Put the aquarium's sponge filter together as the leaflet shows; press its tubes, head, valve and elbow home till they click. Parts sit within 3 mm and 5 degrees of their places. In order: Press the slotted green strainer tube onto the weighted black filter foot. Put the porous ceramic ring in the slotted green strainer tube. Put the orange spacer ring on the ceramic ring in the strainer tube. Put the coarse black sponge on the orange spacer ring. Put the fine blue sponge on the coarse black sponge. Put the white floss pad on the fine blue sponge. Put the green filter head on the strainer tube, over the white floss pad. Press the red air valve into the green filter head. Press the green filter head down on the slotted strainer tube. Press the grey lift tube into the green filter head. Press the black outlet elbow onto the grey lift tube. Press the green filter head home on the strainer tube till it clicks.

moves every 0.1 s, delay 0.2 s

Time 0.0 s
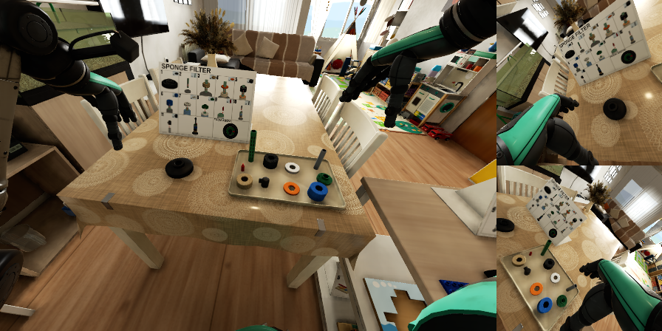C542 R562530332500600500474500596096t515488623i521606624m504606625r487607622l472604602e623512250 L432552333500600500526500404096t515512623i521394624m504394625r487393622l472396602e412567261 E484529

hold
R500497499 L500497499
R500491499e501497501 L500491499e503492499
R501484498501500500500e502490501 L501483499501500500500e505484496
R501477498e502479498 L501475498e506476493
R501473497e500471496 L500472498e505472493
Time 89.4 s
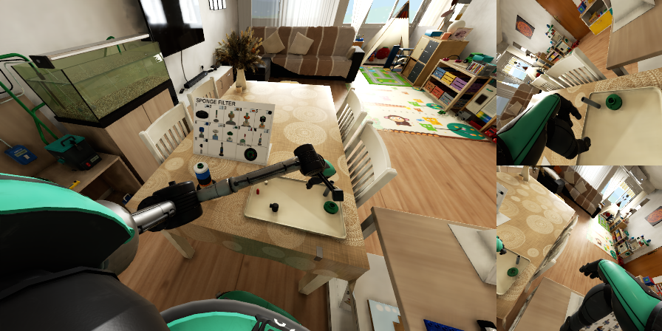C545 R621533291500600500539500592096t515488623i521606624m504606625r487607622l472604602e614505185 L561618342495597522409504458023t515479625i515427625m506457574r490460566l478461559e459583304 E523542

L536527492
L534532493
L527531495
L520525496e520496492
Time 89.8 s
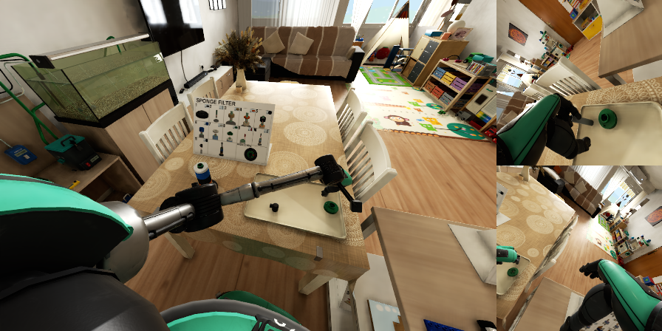C545 R621533291500600500539500592096t515488623i521606624m504606625r487607622l472604602e614505185 L575628339494597522408503461023t515479625i515427625m506457574r490460566l478461559e473583300 E523542

L511516498e511495498
hold
L500502500500500499500
hold
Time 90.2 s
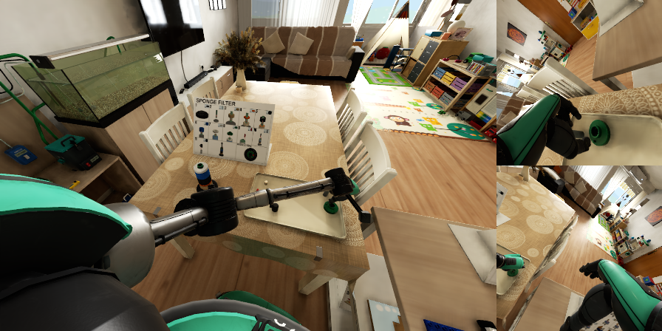C545 R621533291500600500539500592096t515488623i521606624m504606625r487607622l472604602e614505185 L581635338495597522408504461023t515479625i515427625m506457574r490460566l478461559e479581298 E523542

hold
hold
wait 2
L499505500
L498511500e499499501
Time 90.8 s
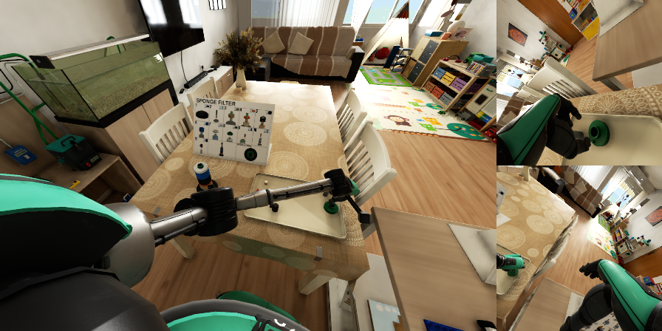C545 R621533291500600500539500592096t515488623i521606624m504606625r487607622l472604602e614505185 L581635338495597522408505461023t515479625i515427625m506457574r490460566l478461559e479581298 E523542

L498518499e500497503
L498520500e501496504
L499519499e502497502
L499514499t500495500i500503500e502498501
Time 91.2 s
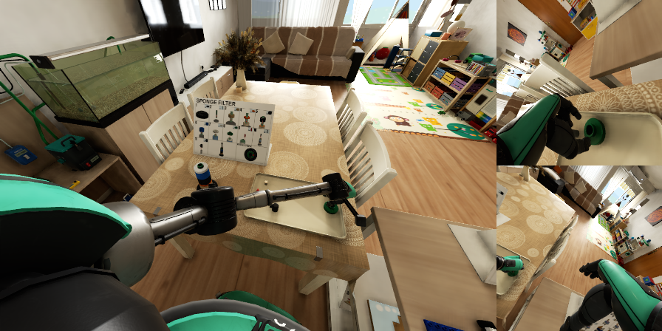C545 R621534291500600500539500592096t515488623i521606624m504606625r487607622l472604602e614505185 L581641338495597522408504461023t515479625i515427625m506457574r490460566l478461559e479580298 E523542

L500507499t500490500i500509500e501497502
L499503501t500494500i500508500e500497503
Lt501495499i500504499m500500499r500500499l501499499e500498502
L499503501500499500500t501493498i501506498m500500497r500500497l501499498
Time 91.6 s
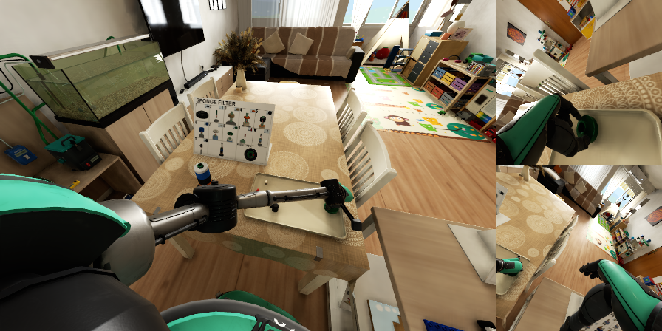C545 R621533291500600500539500592096t515488623i521606624m504606625r487607622l472604602e614505186 L581645338496597523408505461018t514476625i515430626m506457574r490460566l478461559e480579299 E523542

Ll501499497
Lm500500497r500500497
Lm500500497r500500497l500500498
hold
Lm500500497r500499498l500500498
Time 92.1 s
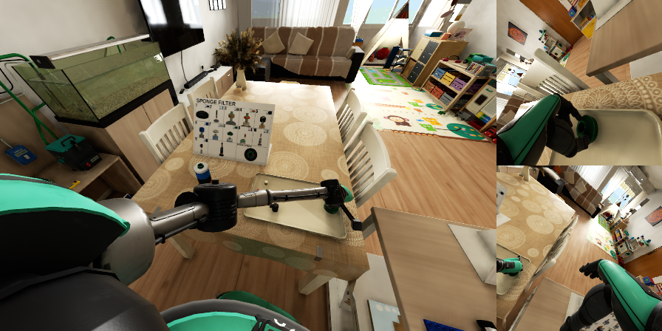C545 R621534291500600500539500592096t515488623i521606624m504606625r487607622l472604602e614505186 L581645338496597523408505461018t514476625i515429625m506457569r490460561l479460555e480579299 E523542

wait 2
L499502500m500499499r500499499l500499499
L499501500l500499500e499497503
Le500496504
Lm500500501r500500501
L500501500
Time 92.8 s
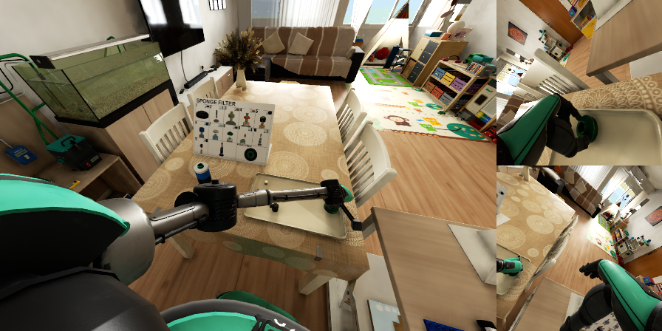C545 R621534291500600500539500592096t515488623i521606624m504606625r487607622l472604602e614505185 L580645338495597523408505461018t514476624i515429625m506456566r490458559l478459554e480578300 E523542

hold
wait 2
L499500500
hold
Lt501493499i501506499
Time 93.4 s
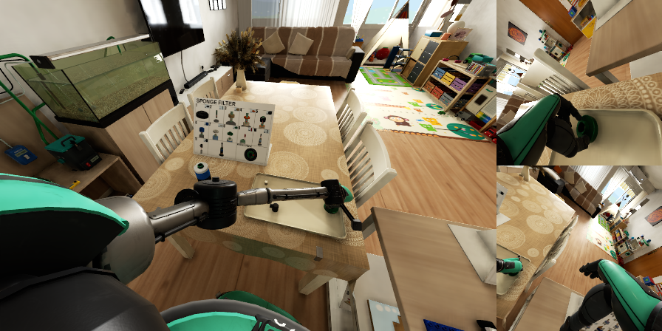C545 R621534291500600500539500592096t515488623i521606624m504606625r487607622l472604602e614505185 L581645338495597523408505461018t514476624i515430625m506456567r490459560l478459554e480578301 E523542

L500499500t501492498i501507498m500500499r500500499l501500499
Lt501491498i501509498m500500498r500499498
Lt501490498m500500497r500499497l500499498
Lt501493499i500505500
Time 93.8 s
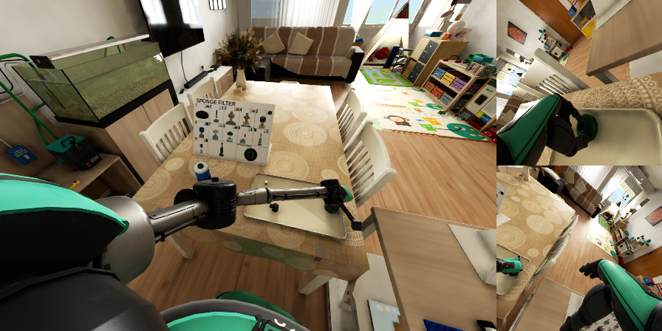C545 R621534291500600500539500592096t515488623i521606624m504606625r487607622l472604602e614505185 L580645338495597522408505461014t515473624i515432625m506456566r490458559l479459553e480578301 E523542

Lt501496499i500502500
Lm500500501r500500501l500501501
Li501504499m500500502r500501502l501501502
Lm500500503
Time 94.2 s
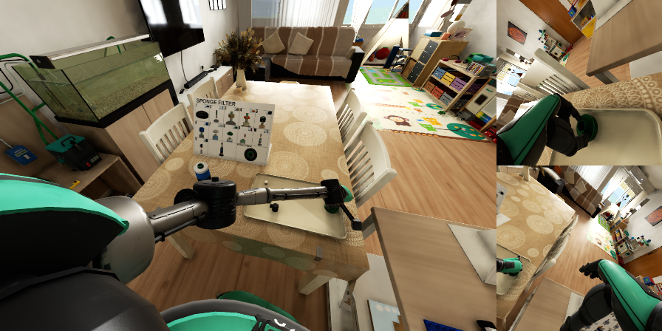C545 R621534291500600500539500592096t515488623i521606624m504606625r487607622l472604602e614505185 L580645338495597522408505461014t515473624i515432625m506456564r490458557l478458552e480578301 E523542

hold
L500499499
hold
L499499500
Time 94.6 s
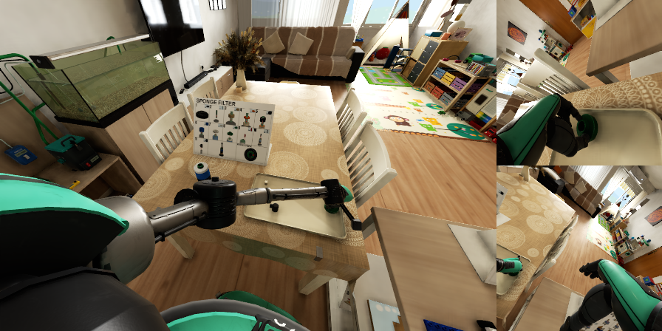C545 R621534291500600500539500592096t515488623i521606624m504606625r487607622l472604602e614505185 L580645338495597522408505461014t515473624i515432625m506456567r490459559l479459554e480578301 E523542

hold
Lr500500501l500501501
L500499500
L500497500
L500495500
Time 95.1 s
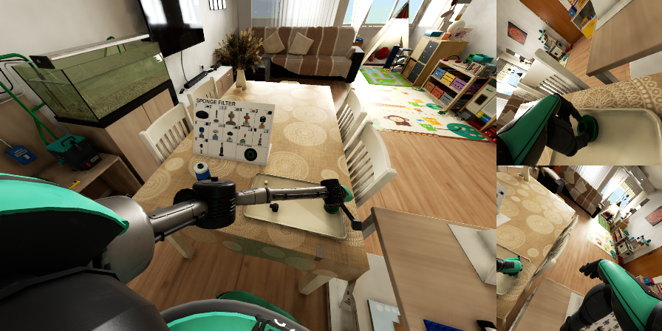C545 R621534291500600500539500592096t515488623i521606624m504606625r487607622l472604602e614505185 L580644338495597522408505461011t515471624i516434625m506456567r490459560l479460554e479578301 E523542

L499494500
L499493500
L499494500
L500496500t500498500
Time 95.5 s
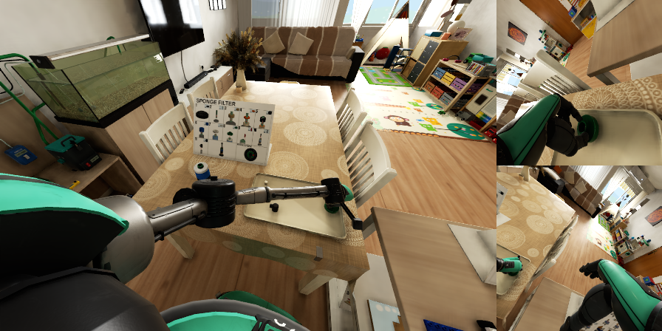C545 R621534291500600500539500592096t515488623i521606624m504606625r487607622l472604602e614505185 L580643338495597523408505461011t515471624i516434625m506456567r490459560l479460555e478578301 E523542

hold
hold
hold
L492498499i500503500
